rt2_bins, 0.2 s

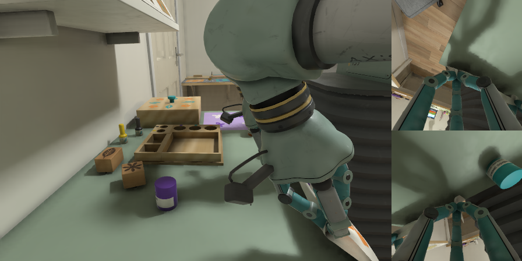R 314 154 54, -46 0 -89, -77 -50 40, 0, tips 0 -7 147, 7 4 148, -9 5 147. L 314 338 58, -46 -1 -89, 77 -50 -40, 1, tips 0 8 147, 8 -4 147, -7 -4 147. Base. Camera 455 566 261, 10 -93 -35, -99 -10 -3

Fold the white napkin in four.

0 150 128 125 128 128 128 255 128 128 128 128 128 128 128 128 128 151 128 125 128 128 128 255 128 128 128 128 128 128 128 128 128 128 128 128
